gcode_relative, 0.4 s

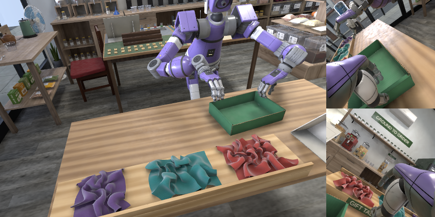R 637 -189 175, 62 1 -79, 79 2 62, 54, tips 15 12 124, 21 81 126, 4 81 125, -12 82 122. L 532 126 88, 0 0 -100, -10 99 0, 34, tips 15 -23 124, 20 -73 125, 5 -70 125, -13 -67 121. Base. Camera 1351 -515 658, -82 9 -57, 16 98 -7

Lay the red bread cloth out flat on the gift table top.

T1 G91 G1 X-1.5 Y7.2 Z-5.9 A0.3 B-1.0 C5.9 S46.8
T1 M100 (thumb) 1.2 5.6 0.0
T1 M100 (index) 0.0 -2.7 0.0
T1 M100 (middle) 0.0 -2.0 0.0
T1 M100 (ring) 0.0 -2.3 0.0
T2 G91 G1 X18.2 Y-4.6 Z17.6 A-1.6 B-0.5 C13.7 S38.4
T2 M100 (thumb) 0.0 -2.7 0.0
T2 M100 (index) 0.7 2.8 0.0
T2 M100 (middle) 0.0 1.1 -0.3
T2 M100 (ring) 0.0 -0.8 -0.3
